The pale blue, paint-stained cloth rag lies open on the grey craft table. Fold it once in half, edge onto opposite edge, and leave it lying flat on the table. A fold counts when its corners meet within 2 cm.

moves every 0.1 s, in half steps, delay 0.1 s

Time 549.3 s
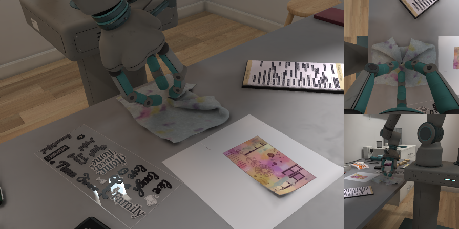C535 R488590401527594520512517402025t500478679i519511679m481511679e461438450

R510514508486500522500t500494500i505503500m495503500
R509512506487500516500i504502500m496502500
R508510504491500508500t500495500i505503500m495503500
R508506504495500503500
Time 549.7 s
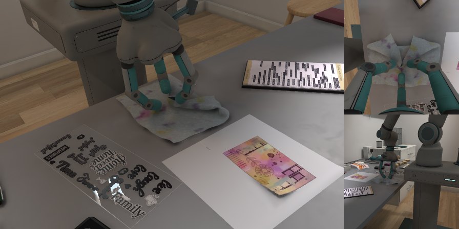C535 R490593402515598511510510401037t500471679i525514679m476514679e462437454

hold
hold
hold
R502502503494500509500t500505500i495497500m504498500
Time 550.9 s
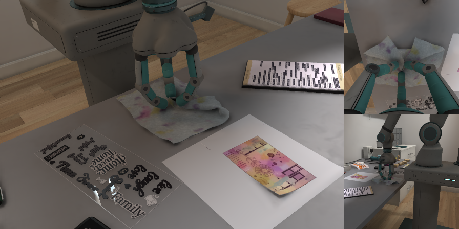C535 R491595403502600501510501400017t500482679i515509679m483510679e463437457

R504500502t500505500i494497500m505497500
Rt500505500i494497500m505497500
R501500502t500506500i494497499m505497500
R502500503t500506499i494496499m505497499
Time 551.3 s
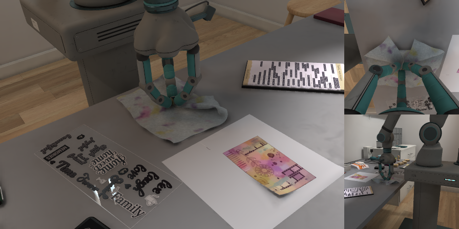C535 R492595403502600501510501400005t500488680i509506680m488507680e463437458

Rt500506499i494496499m505497499
Rt500502499i493495499m506496499
R500500500i497498498m507496499
Rt500510495i488492492m511494493
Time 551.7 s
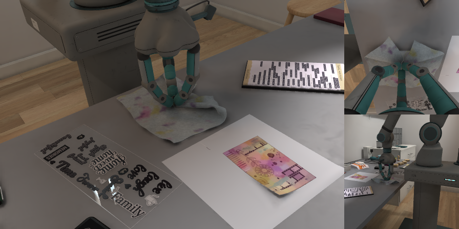C535 R492594404502600501510501400004t500487681i508505682m489506681e463436458

Rt500523487i473485479m525486481
R497498499508500490500t500532479i461478465m536479467
R492496496515500480500t500534476i459476461m539477463
R488494494521500474500t500533477
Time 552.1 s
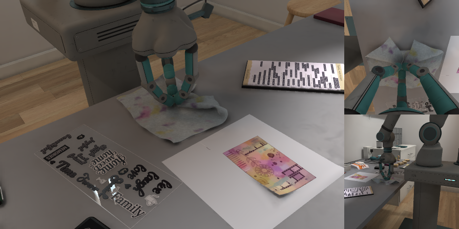C535 R492594404509599507510506401000t500490680i508505681m491506680e462437456

R488490489521500471500
R485492489521500471500
R484494487520498472500
R488494489516498477500m537477464
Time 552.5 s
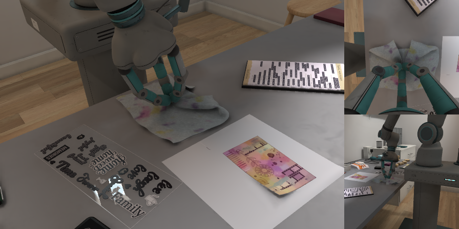C535 R489592402531593522513519403000t500491679i508505681m491507680e462439447

R492496491512500482500
R495498496508500490500
R499500498
hold
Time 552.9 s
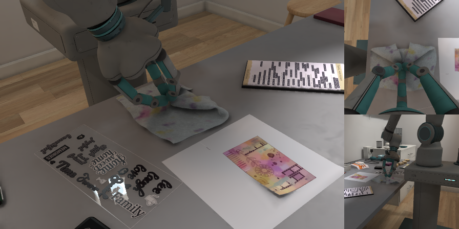C535 R488591401539588528515523404000t500491679i508505681m491507680e461441441

R500500500
hold
hold
hold
hold
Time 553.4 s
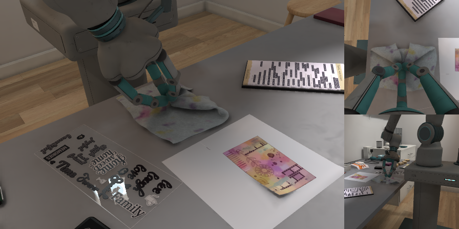C535 R488591401538588528515523404000t500491679i508505681m491507680e461441441

hold
hold
hold
hold
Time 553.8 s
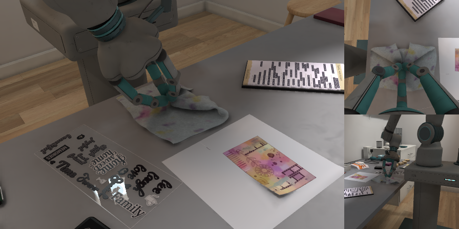C535 R488591401538588527515523404000t500491679i508505681m491506680e461441441

hold
hold
hold
hold
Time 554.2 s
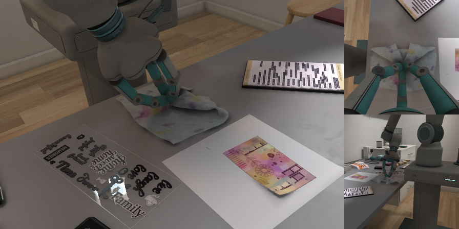C535 R488591401538588528515524404000t500491679i509504681m492507679e461441441

hold
hold
hold
Rm536477465
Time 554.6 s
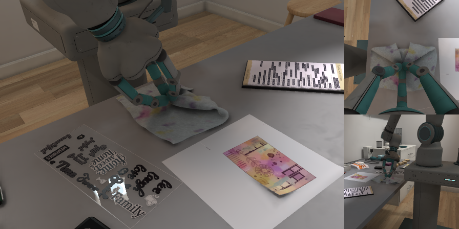C535 R488591401538588528515524404000t500491679i509504681m492507679e461441441

hold
hold
hold
hold
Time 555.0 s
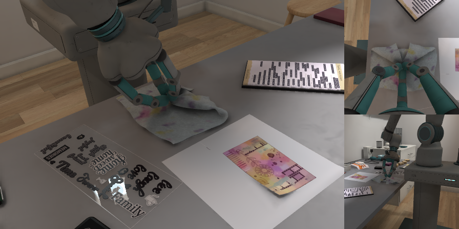C535 R488591401538588528515524404000t500492679i509504681m493507679e461441441

hold
hold
hold
hold
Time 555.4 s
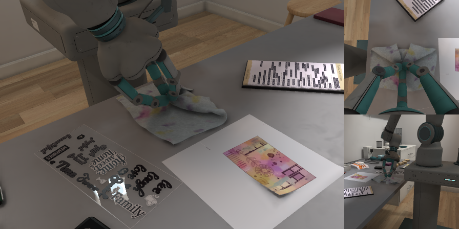C535 R488591401538588528515523404000t500492679i510504681m493507679e461441441

hold
hold
hold
hold
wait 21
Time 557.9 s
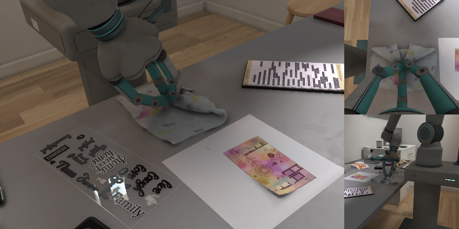C535 R488591401538588528515523404000t500492679i510504681m493507679e461441441

hold
R491500494502500496500
R479500488505500494500
R473502482508500490500
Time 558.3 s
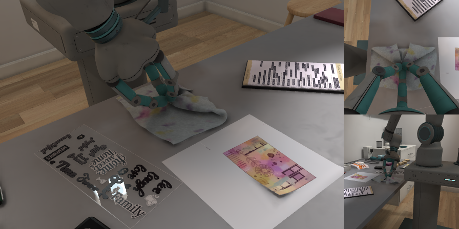C535 R486591399540587529515525404000t500492679i510504681m493507679e461442438

R470504482509500489500
R469506480509500489500
R470508482506500488500
R479508488504500492500
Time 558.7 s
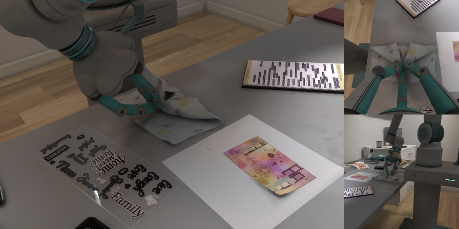C535 R480592395548580535518530406000t500492679i510504681m493507679e457447428

R487506492504500495500
R494502495
hold
hold
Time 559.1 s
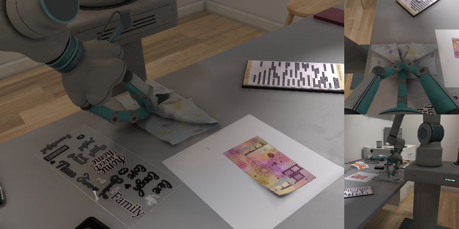C535 R478593394550579536519531407000t500492679i510504681m493507679e456449425

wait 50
R501498502
R504496502t500526482i464481469m530480473
R504494502t500509493i483492486m512490489
Rt500498499i498500496m499498498
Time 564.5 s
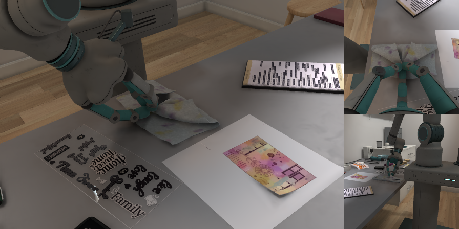C535 R479593394550579536519531407000t500492679i510504681m493507679e456448426

R500496500498500504500t500489500i507505498m490503500
R501496502496500508500t500492501i504503498m493501501
R501494502491500511500t500487501i510507499m488505501
R501494502487500516500t500494500i506504500m494503500
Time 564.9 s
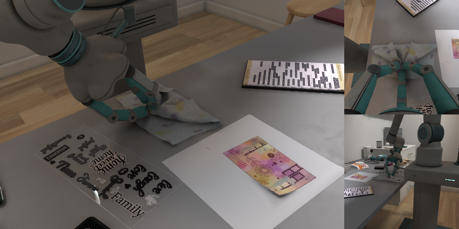C535 R479592395547582534517529406014t500483679i514508678m485509679e457446431

R504492502486500522500t500494500i507504501m494504500
R506492505484500526500t500496500i505503501m495503500
R509488506482500527500t500495500i505503500
R512484506481500525500t500495500i504503500m496502500
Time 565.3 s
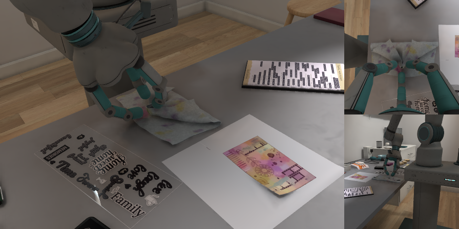C535 R479591395532592523513520403032t500474679i522513679m478513679e460440444

R514484510483500524500t500495500i504502500m496502500
R517484510484500526500t500495500i505503500m495503500
R521488512483500524500t500496500m496503500
R524492513483500521500t500495500i505503500m495503500
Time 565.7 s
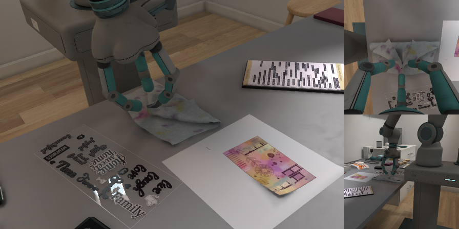C535 R482587396513599510510509401044t500468679i527516679m473516679e459436458

R525496515484500523500t500496500i504502500m496502500
R527500515484500523500t500495500i505503500m495503500
R529504517485500517500t500496500m496502500
R526508516487500516500t500495500i505502500m495503500
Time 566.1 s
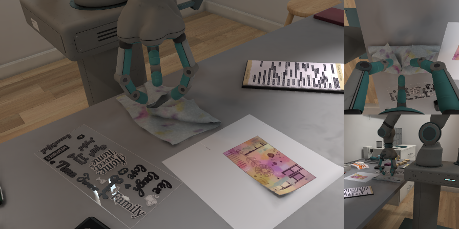C535 R487587399496600498510498401055t500462679i532519679m468519679e458435463

R521508512490500514500m497502500
R516508509492502510500i502501500
R511506505495502503500
R507504503
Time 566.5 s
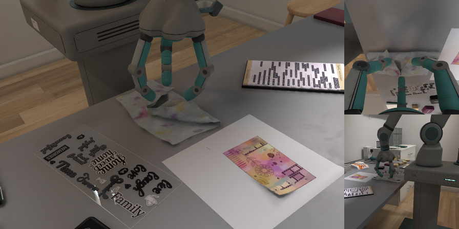C535 R491589402485598490510492401063t500459679i536520679m464521679e459436462

hold
hold
hold
R498508504t500497500i502502500m498501500
R496516505t500495500i505503500m495502500
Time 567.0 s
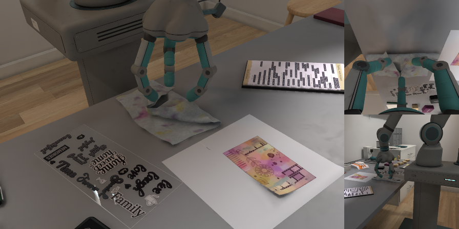C535 R492589402486599490510491401064t500458679i536521679m464521679e460436462

R495518503m496502500
R498516501t500497500m496502500
R498510501t500498500
R497504499t500497500i503501500m497502500
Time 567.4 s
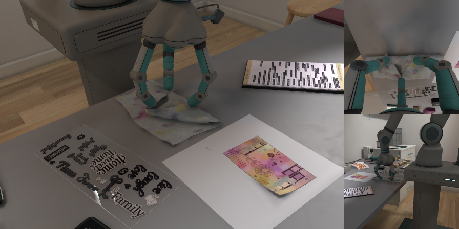C535 R491593403486599490510492401074t500453679i541524679m459523679e462437461

R494502495i502501500
R490500492t500496500i504502500m496502500
R487498492i503502500
R487498492t500495500i505503500m496503500
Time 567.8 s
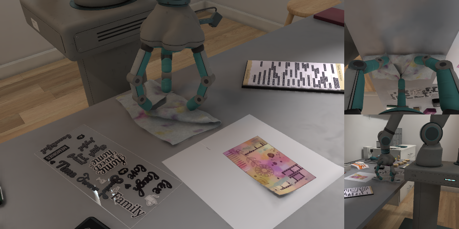C535 R489593401486599490510492401082t500449679i544525679m456525679e461437460

R486500490t500496500m497502500
R486500490t500495500i504503500m496503500
R486498490t500496500i503502500m496502500
R486498490t500495500i505503500m495503500
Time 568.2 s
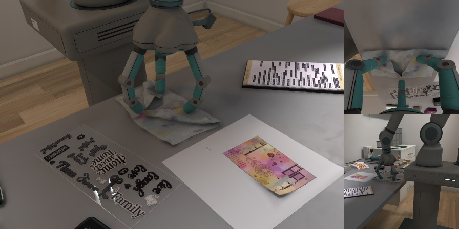C535 R486593399486599490510492401092t500444679i548528679m452528679e461437460

R486500490t500496500
R487500492t500495500i505503500m496503500
R487498492t500496500m496502500
R486498490t500495500i505503500m495503500
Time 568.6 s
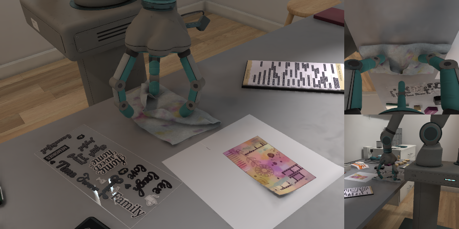C535 R483593397486599490510492401104t500438679i553531679m447531679e461437460

R488500489t500496500
R488500489t500495500i505503500m495502500
R486498490t500496500m496502500
R487498492
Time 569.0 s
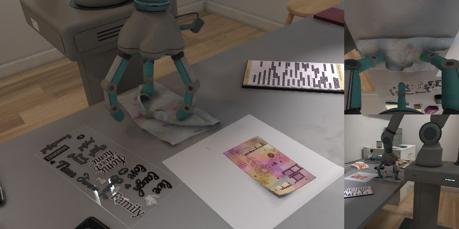C535 R480593395486599490510492401115t500433679i558534679m442533679e461437459

R492500496m499501500
hold
hold
R495498496t500497500i503502500m497501500
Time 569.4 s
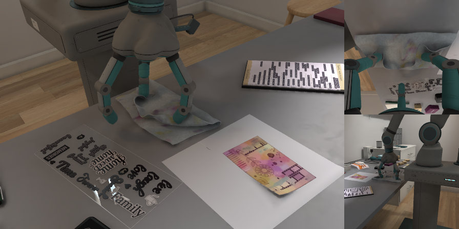C535 R479593394486599490510491401118t500431679i560534679m440535679e461437459

R487498492t500494500i505503500m495503500
R486500490
R487500492t500495500i504502500m496503500
R487500492t500496500i504502500m496502500
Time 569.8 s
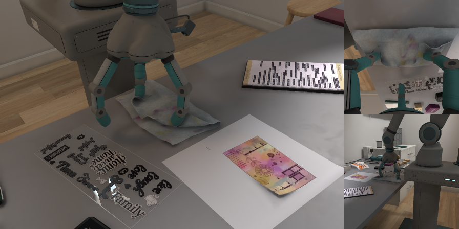C535 R476593392486599490510492401130t500425679i564537679m436537679e461437459

R486498490t500495500i505503500m495503500
R486498490t500496500
R486500490t500496500i504502500m496502500
R486500490t500496500i504502500m496502500
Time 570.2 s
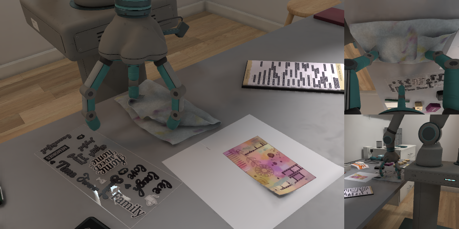C535 R473593390487599490510492401141t500420679i569540679m431540679e461437458

R486498490t500496500i504502500
R487498492t500496500i504502500m496502500
R487500492t500496500i504502500m496502500
R486500490t500495500i504503500m496503500
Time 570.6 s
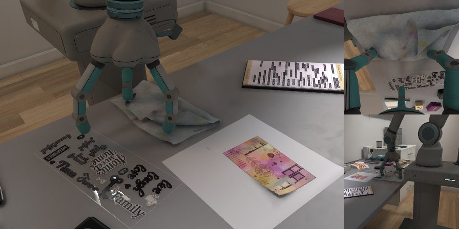C535 R470593388486599490510492401151t500414679i574542679m426542679e461437457

R488498489t500496500i504502500m496502500
R488498489t500495500i504503500m496503500
R486498490t500496500i504502500m496502500
R486500490t500496500i504502500m496502500
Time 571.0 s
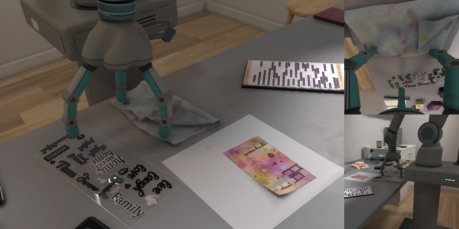C535 R467593386486599490510492401163t500408679i579546679m421546679e461437456

R486500490t500496500i504502500m496502500
R487500492t500496500i504502500m496503500
R487498492t500496500i504502500m496502500
R486498490t500496500i504502500m496502500
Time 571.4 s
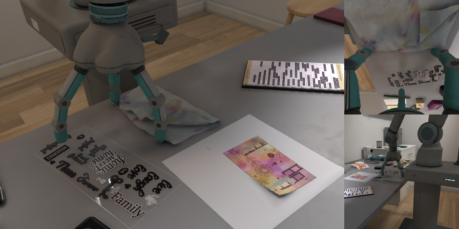C535 R464593384486599490510492401175t500403679i584548679m416549679e461437455

R489498491
R494500495
hold
hold
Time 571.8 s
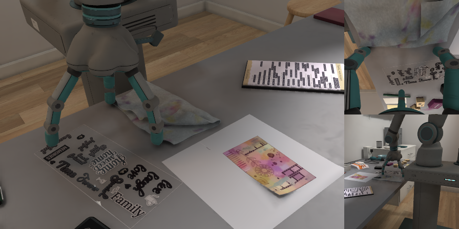C535 R462593383486599490510492401181t500400679i587550679m413550679e461437454

R500498500
hold
Rt500507500i495498500m505498500
R500496500t500513500i490495500m510495500
R500490500500504500500i490495500m509495500
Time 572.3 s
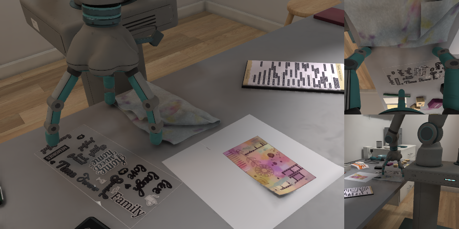C535 R462592383486599490510491401168t500407679i582547679m419547679e460437454

R499484498499508498500t500507499i491495499m509495499
R502478499501512497500t500504500i491494500m509495500
R504470502502516496500t500504500i490494500m509494500
R508466502502520496500t500506500i490494500m510494500
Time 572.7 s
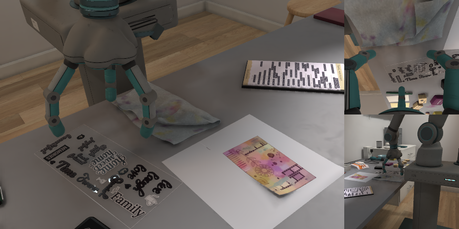C535 R463587382488599491501491400144t500416679i570540679m430541679e459436458

R515470504502522496500t500507500i490494500m510494500
R525476507502524496500t500508500i490494500m510494500
R531484510502522496500t500508500i490494500m510494500
R534488511502520496500t500508500i490494500m510494500
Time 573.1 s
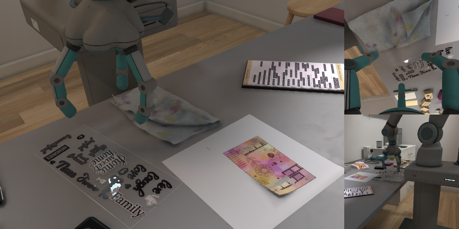C535 R468582384489599494483492402119t500425679i557533679m442533679e458435461

R535494512501520494500t500509500i490494500m510494500
R535498512501520494500t500509500i490494500m510494500
R535500515502518496500t500511500i489494500m511494500
R535502515502518496500t500512500i489494500m511494500
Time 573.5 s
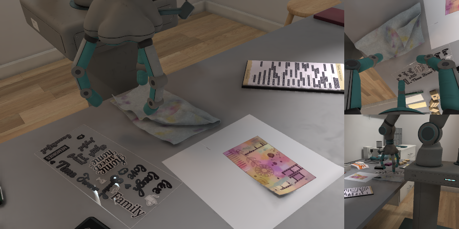C535 R476581387491600496468494405092t500437679i545526679m454526679e458434462

R535504515501518494500t500512500i489494500m511494500
R533504516501518494500t500512500i489494500m511494500
R532506519501520494500t500512500i489494500m511494500
R532508519501520494500t500512500i489494500m511493500
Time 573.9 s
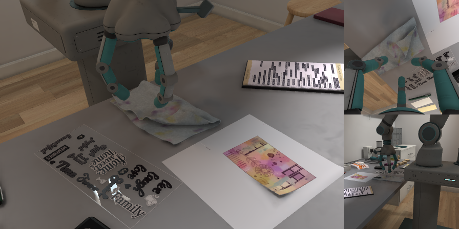C535 R483582391494600498454495411061t500453679i532518679m468519679e458434461

R530508518503520493500t500512500i489493500m511493500
R530506518503520493500t500512500i490494500m511494500
R527506518501520494500t500512500i495497499m506497499
R523508516502518496500t500512500i496498499m504498499
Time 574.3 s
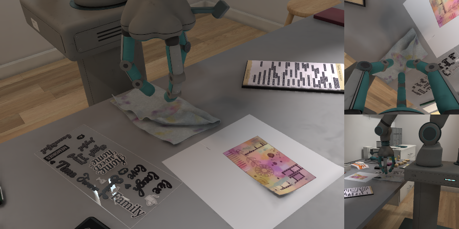C535 R490584395498600499441498420033t500468679i520512679m480512679e459435461

R519506514502514496500t500503499i495497498m505497498
R515504511501510497500t500510494i484491491m516491491
R510504508501508497500t500503499i497499499m503498499
R505502504t500511496i490495494m510494494
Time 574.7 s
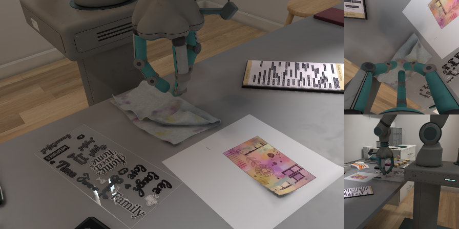C535 R493585398499600500434500425010t500479676i510506674m490506674e460435461

R503500501t500516493i485491489m515491489
Rt500499503i508504504m492505504
Rt500495503i503503503m497503503
Rt500492505i510507506m490508506
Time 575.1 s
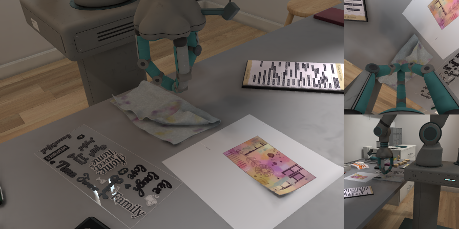C535 R494585398500600500433500425011t500482677i512507675m488507676e460435461

R498500501i505503503m495503503
R493506505497498502500t500499502i505503503
R488516508492494506500m498501501
R491524508490490507500
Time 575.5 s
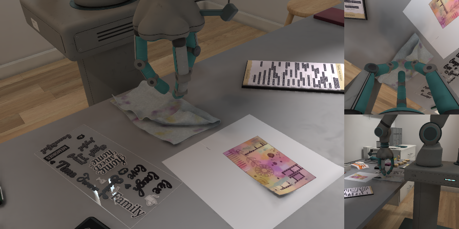C535 R492587399498600497435497424020t500480679i517510679m483510678e459435461

R496528505490490507500
R501530502490490507500
R504528499490490507500
R504522499493494505500
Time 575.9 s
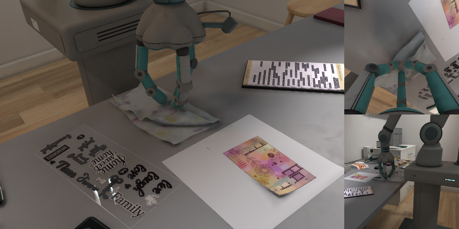C535 R492593399492599490442487420021t500480679i518510679m483510679e462437460

R502514499497496502500t500497500i502501500m498502500
R499506496
R497502495501500497500t500493501i504503500m496503500
R495502493502500496500t500492501
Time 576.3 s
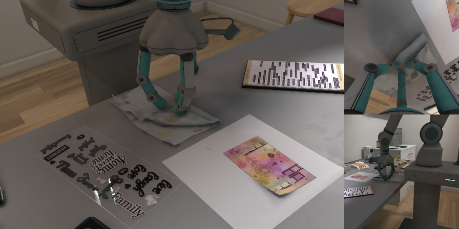C535 R492595398492599489443487419025t500479678i520511679m480512679e463438459

R495502493503500498500t500490501i505503500m495502500
R495502493t500490502
R495502493502500499500t500488502i505503500m495502500
R495502496t500489502
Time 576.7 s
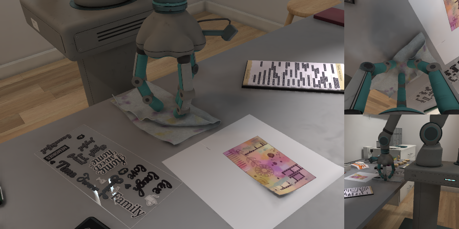C535 R492595397494599491443489419038t500471678i525514679m476514679e464437457

R495502496502500499500t500488502i505502500m495503500
R495504496t500490502
R495504496503500501500t500489501i505502500m495503500
R495504496t500490502i503502500
